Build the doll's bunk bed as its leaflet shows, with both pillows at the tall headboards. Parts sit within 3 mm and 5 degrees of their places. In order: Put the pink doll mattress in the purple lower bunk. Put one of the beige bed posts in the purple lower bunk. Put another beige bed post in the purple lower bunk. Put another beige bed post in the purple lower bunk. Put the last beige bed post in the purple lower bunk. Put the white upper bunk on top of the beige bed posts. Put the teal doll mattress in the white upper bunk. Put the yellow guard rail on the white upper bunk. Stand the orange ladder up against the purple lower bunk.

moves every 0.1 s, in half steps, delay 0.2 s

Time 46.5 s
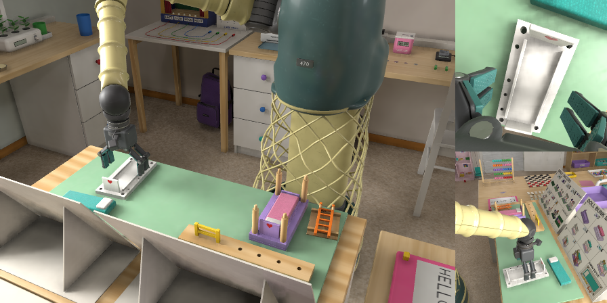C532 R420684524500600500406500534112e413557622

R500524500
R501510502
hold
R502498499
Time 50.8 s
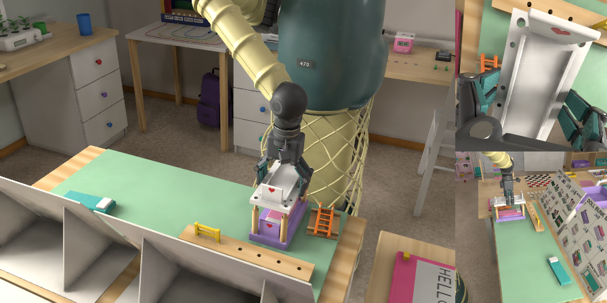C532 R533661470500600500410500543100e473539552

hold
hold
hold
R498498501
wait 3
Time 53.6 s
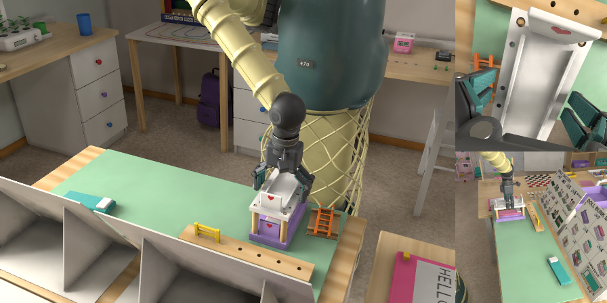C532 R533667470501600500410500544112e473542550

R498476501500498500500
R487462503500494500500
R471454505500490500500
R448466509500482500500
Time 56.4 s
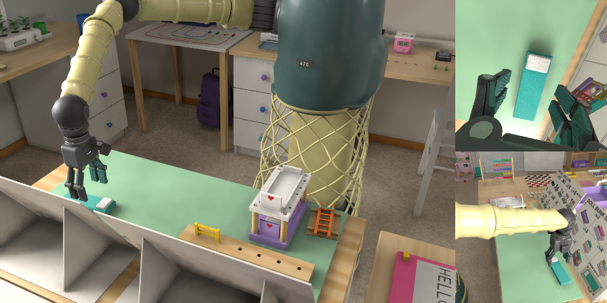C532 R400677491502600501463501407076e415577602

R500500500498500501500
R502498499
hold
hold
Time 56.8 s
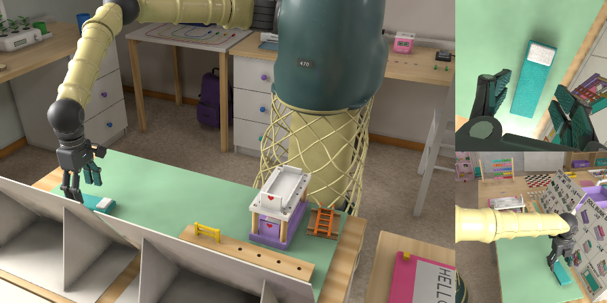C532 R397679491501600500466500406076e415578602

hold
hold
R503498500
hold
hold
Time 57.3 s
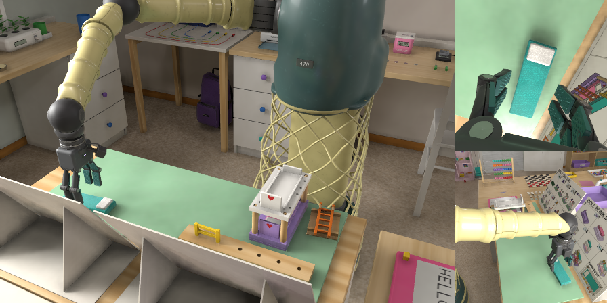C532 R397679491500600500466500406076e415578602

R502500499
hold
R502504499
R501512502500498500500
R500524503
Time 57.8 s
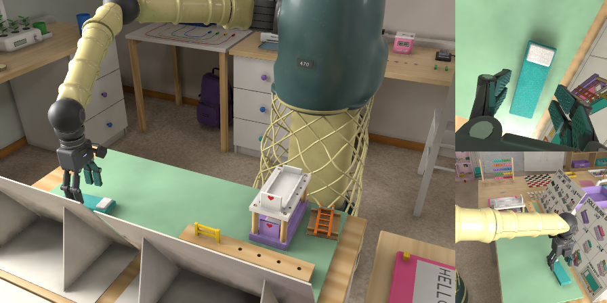C532 R397679491500600500466500406076e415578602

R500532500
R502530499
R502522499
R501512502
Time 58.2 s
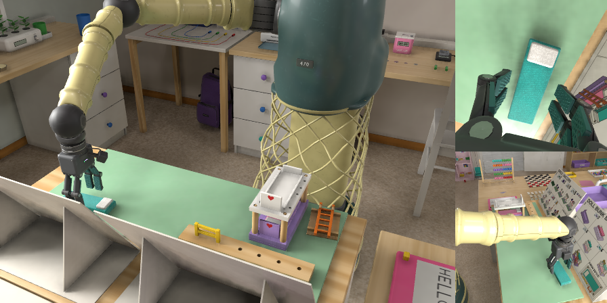C532 R397684491501600500467500406076e415581601

hold
hold
R502498499500500500469
hold
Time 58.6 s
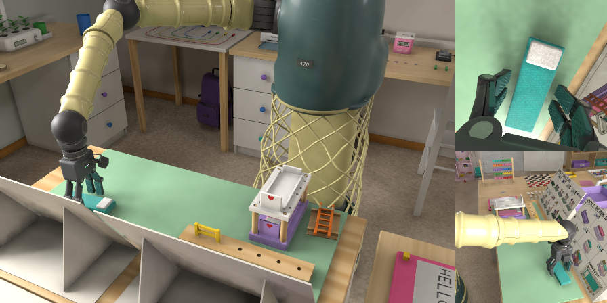C532 R397687491501600500467500406076e415582600

hold
R500500500
hold
hold
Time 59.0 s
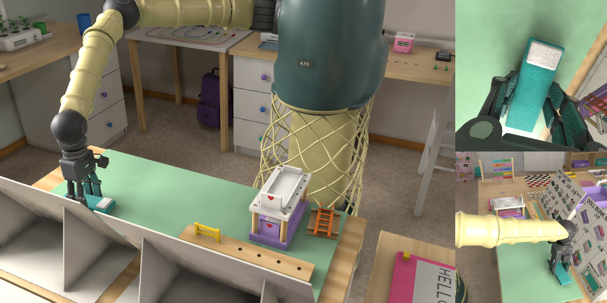C532 R397687491501600500467500406053e415582600

hold
hold
R500500500
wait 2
R501492502
R503480500
R516456497500506500500
R530434496500510500500
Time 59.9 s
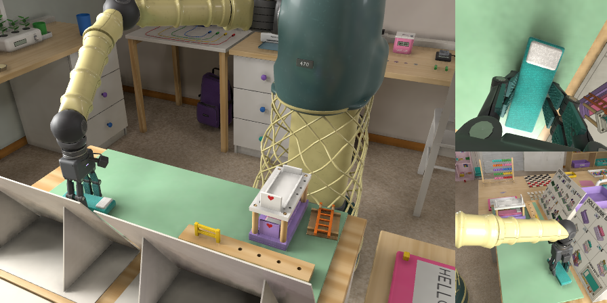C532 R397686491501600500467500406053e415582600

R551414493501516502500
R569404490500524500500
R587398487502530499500
R600398487502534499500
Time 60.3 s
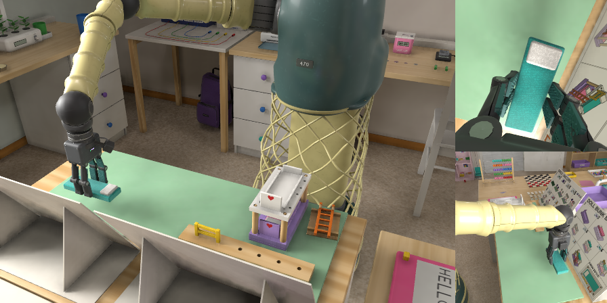C532 R405671490500600500458500409053e415574602

R607404486502538499500
R608412485502538499500e530430483
R610432483502538499500e532438476
R610456483502538499500
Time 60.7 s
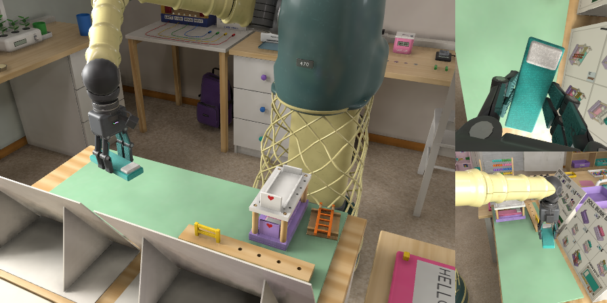C532 R427649487500600499435500424053e419560603

R607478483502538499500
R606492484500536500500
R608498485500536500500
R608498485499538498500
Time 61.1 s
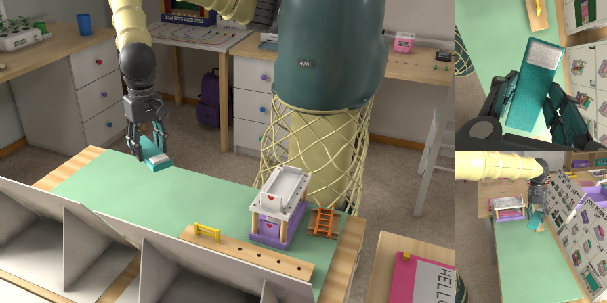C532 R450641483500600500416500446053e426548596

R608500485499538498500
R606500484499536498500
R606500484500536500500
R608500485500538500500
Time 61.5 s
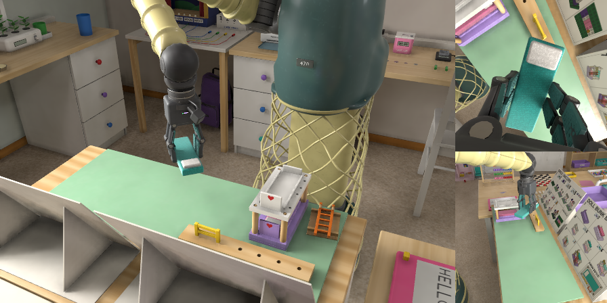C532 R474641480500600500404500472053e435542587

R608500485499538498500
R606498484499536498500
R606498484500538500500
R606500484500538500500
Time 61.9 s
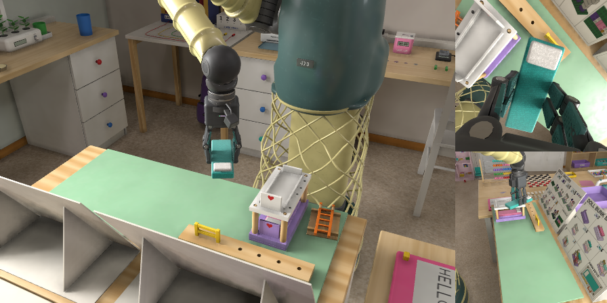C532 R498641476500600499400500500053e446536576

R604500486499536498500
R595500488499532498500
R579500490500528500500
R562504491500522500500
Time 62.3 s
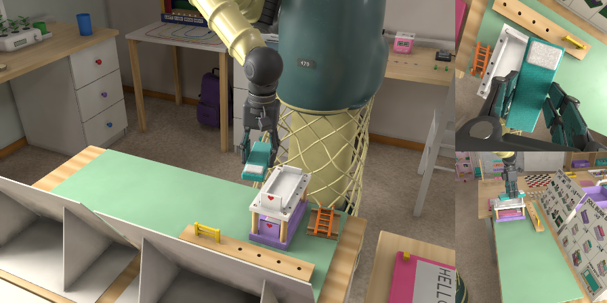C532 R521641473499600499404500528053e462530565

R541516493499514498500
R522526498499508498500
R508526501
R503518500
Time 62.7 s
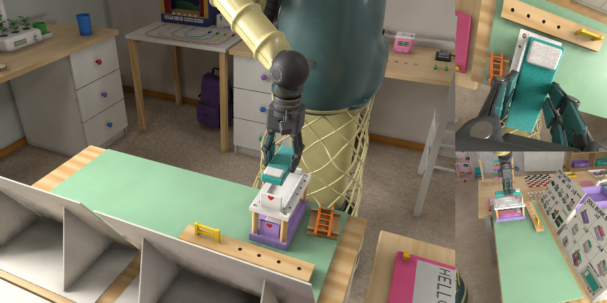C532 R533643471499600499409500542053e472529559

R502508499
hold
R500500500
hold
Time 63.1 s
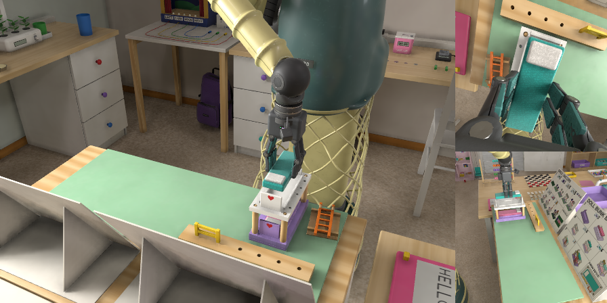C532 R533647471500600499410500543053e473530557

hold
R500502497e506498498
R499506496
R500520497
R500534500
R500544500
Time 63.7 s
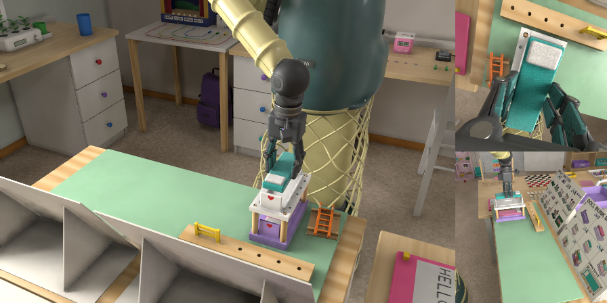C532 R533647470500600499410500543053e474530557

R500544500
R500534500
R501522502
R501510502
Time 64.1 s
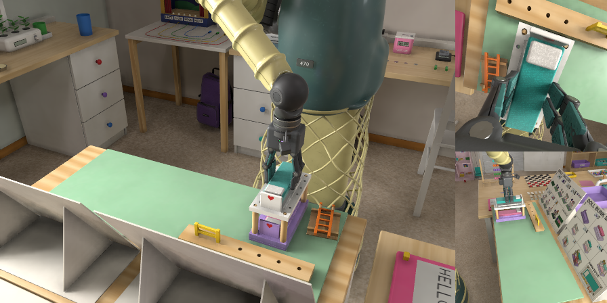C532 R533656470500600499410500543053e474535554

R500502500
hold
R500500500
R500500500500502500515
hold
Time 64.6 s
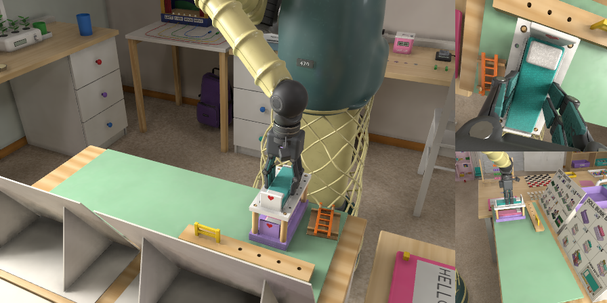C532 R533659470500600499410500543053e474536552

hold
hold
R500498500
R500488500
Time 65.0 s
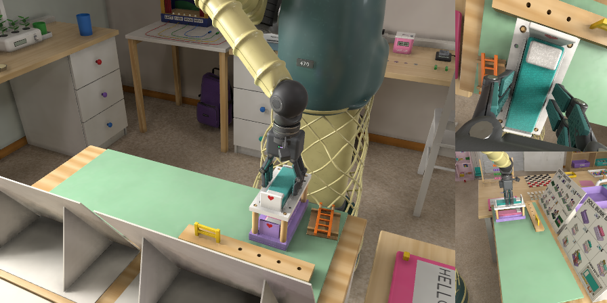C532 R533659470500600499410500543068e474536552

R500472500500498500500
R493446498500492500500
R485426494500486500500
R467430485500468500500
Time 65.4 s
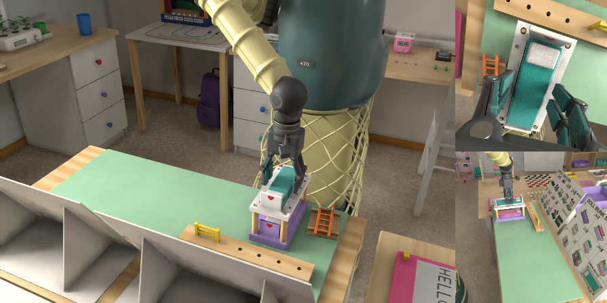C532 R533657470500600499410500543068e474535554

R447452476502450499464
R427482466502432499500
R413510462500420500500e445556505
R410538462500416500500
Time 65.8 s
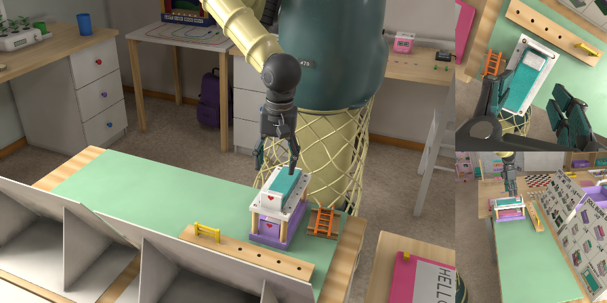C532 R526642467500600499402500520068e467534559

R413558462500416500500
R410576462501416502500
R409588460498416501500
R420584464498424501500
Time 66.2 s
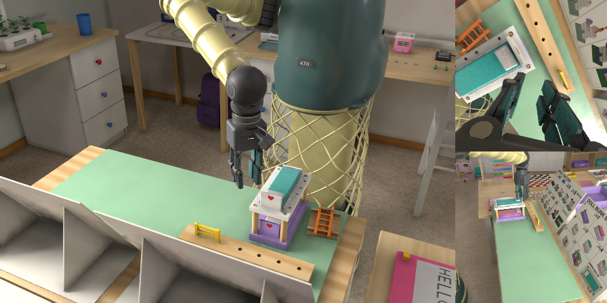C532 R507649459501600500409501459032e455549559

R433570471498436501500
R452546479498454501500
R473524489498474501500
R488508494498488501500
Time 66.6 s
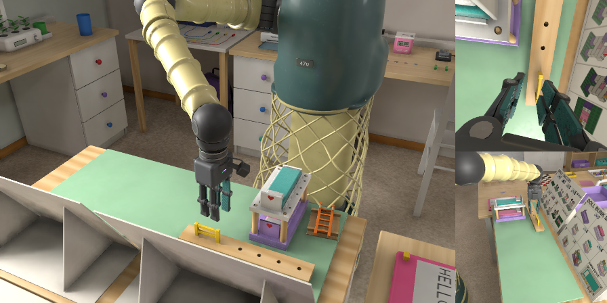C532 R489666451501600501446501416032e449567557

hold
hold
R502502499
R502508499
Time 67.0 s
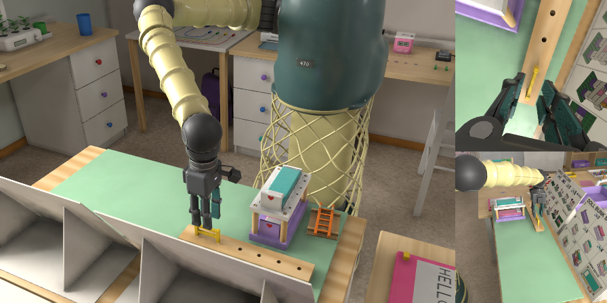C532 R485669450500600500457501410032e448571557

R502516499498500501500
R502524499
R503528500
R501526502
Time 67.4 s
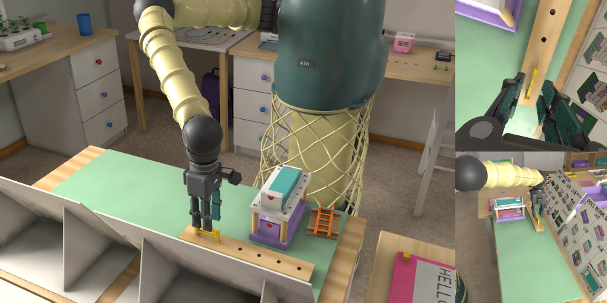C532 R485671449500600500457500410032e448572556

R500518500
hold
R500500500
R500500500500500500468
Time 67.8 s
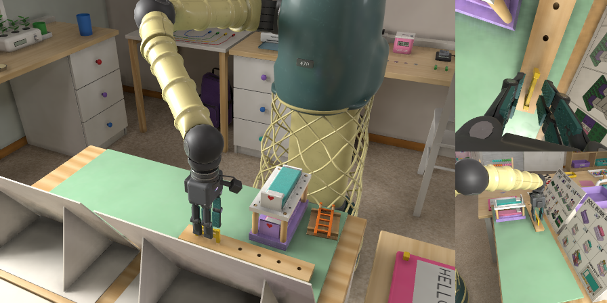C532 R485677449500600500457500410032e449575555

hold
hold
hold
hold
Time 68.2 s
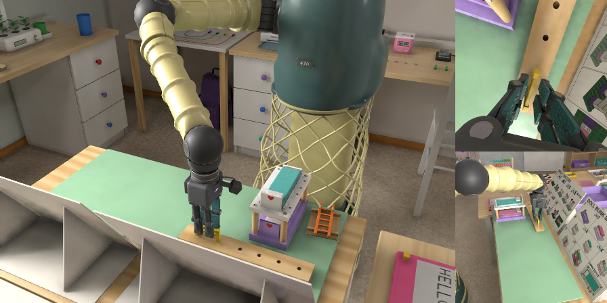C532 R485677449500600500457500410009e449575555

hold
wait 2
R500488500
R501474502500498500500
R507448502500496500500
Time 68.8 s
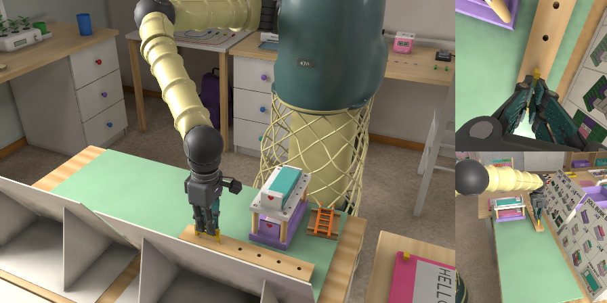C532 R485677449500600500457500410005e449575555

R514426504500490500500
R531406506500476500500
R549394507500460500500
R571392512501442502500
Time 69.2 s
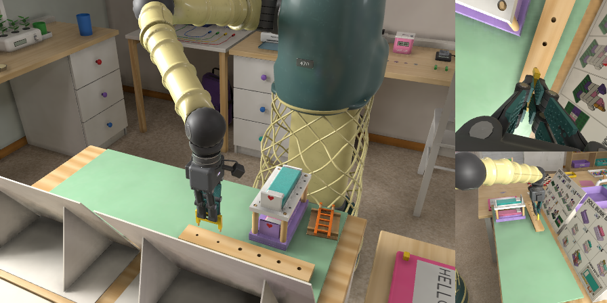C532 R487664450500600499463499407005e448569557

R589394515503428500500
R601410517503420500500
R603428517501414502500
R606458517500412500500e532482482
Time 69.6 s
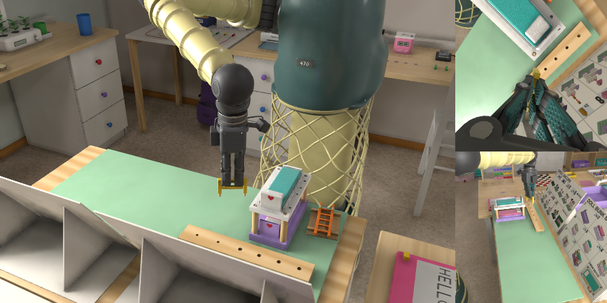C532 R504640453500600499509499400005e451558558

R605482518502414499500
R595500516502422499500
R583514513500432500500
R562536509500448500500
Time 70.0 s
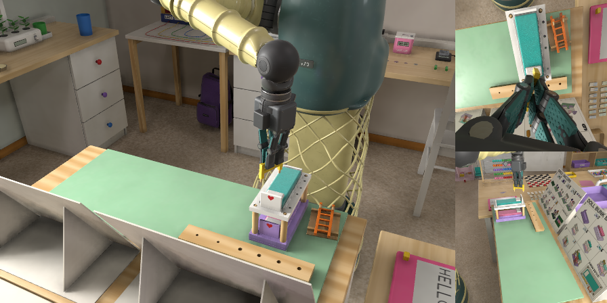C532 R527632457500600499568500427005e458554555

R543556506502464499500
R524566504502480499500
R510564502500492500500
R503544500
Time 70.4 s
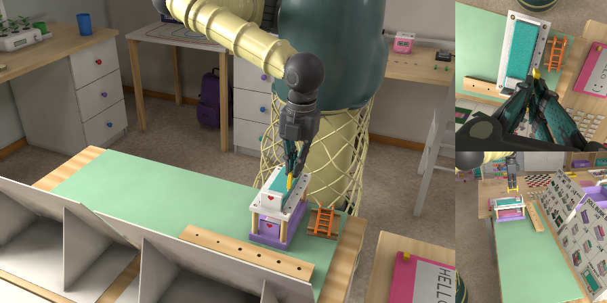C532 R539642458500600500589500455005e462559549

R500524500
R500508500
hold
hold
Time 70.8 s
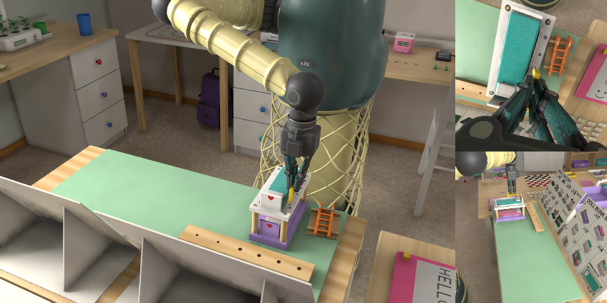C532 R539650458500600500590500457005e463565547

R500500500
R500502500499500498500
R498504501
R498506501500500497500
R500510500
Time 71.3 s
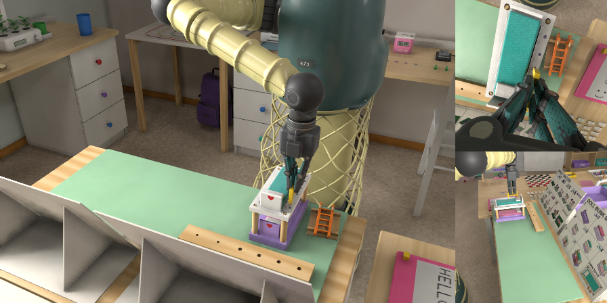C532 R539651458500600499590499457005e463565547

R502512499
R502512499
R501510502
R500510500
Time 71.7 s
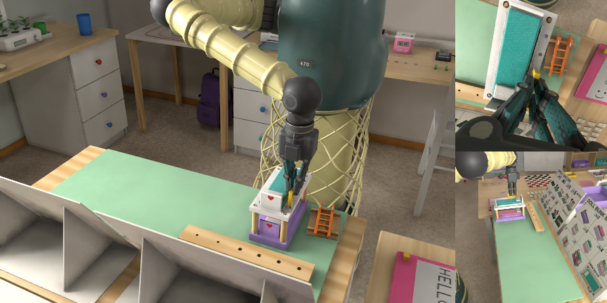C532 R539653458501600499590498457005e462566547

R500510500
hold
hold
hold
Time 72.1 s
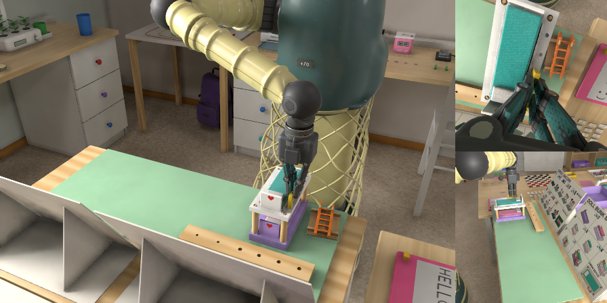C532 R539655458501600499590498457005e462568547

R500502500500500500514
R500500500500500500512
hold
hold
R500496500
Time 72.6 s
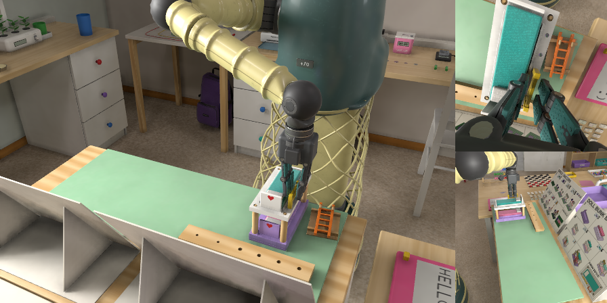C532 R539655458501600499590498457020e462568547

R500484500
R503470503498500501500
R510460510
R525460521494498502533
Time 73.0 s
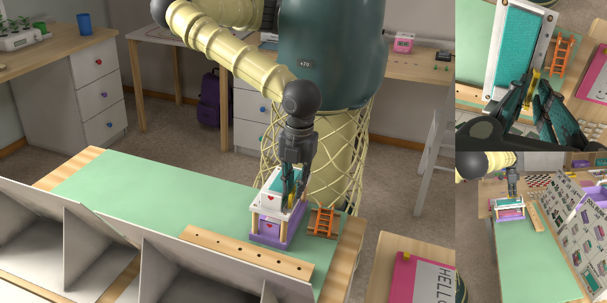C532 R539653458501600499590498457018e462567547

R545476540489494506500
R568492559483490508500
R588502578479488509500
R597514586478488510500
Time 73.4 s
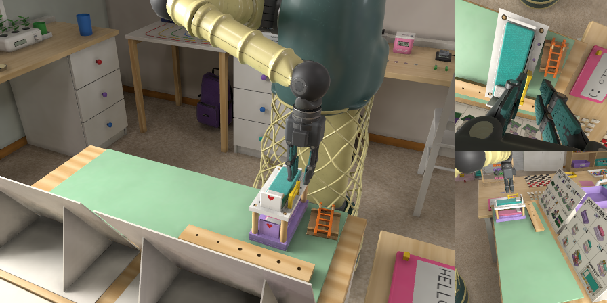C532 R544646463499600494591499459037e462560549

R588536578479490509500
R570560562482490507500
R545582540490494503500
R523592522496496501500e522546470
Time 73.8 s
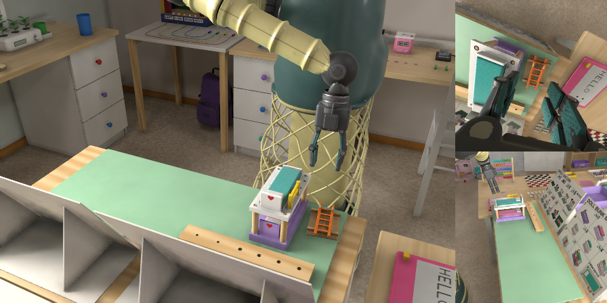C532 R564650480493597477594500467051e470551547

R510588510497498500500e513552474
R503574503e509546480
R500548500
R500524500
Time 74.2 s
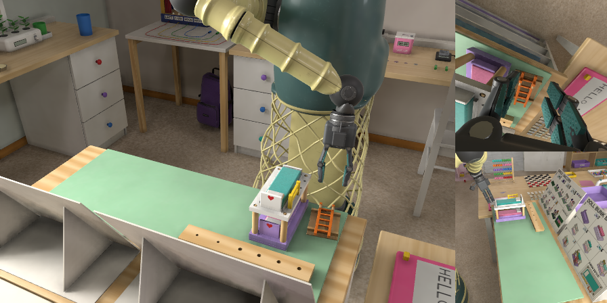C532 R571669486492596472595500470051e476558541

R500508500
R500502500
hold
hold
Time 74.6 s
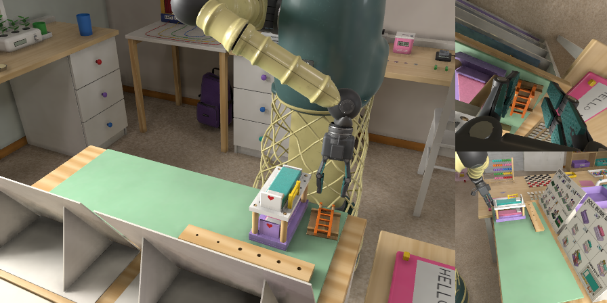C532 R571676486492596472595499470051e477563539

R494502502
R490510503501500502500
R491530502
R497548500
R502544499
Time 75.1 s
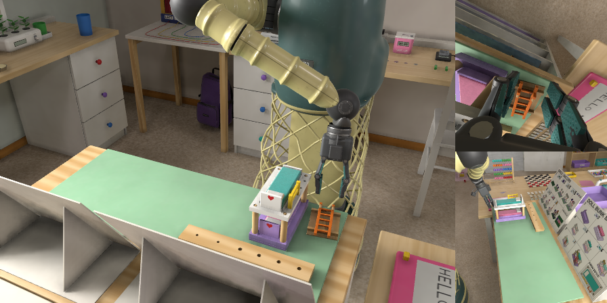C532 R570677487491596472595500470051e476563539

R502528499
R501512502
R500504503
hold
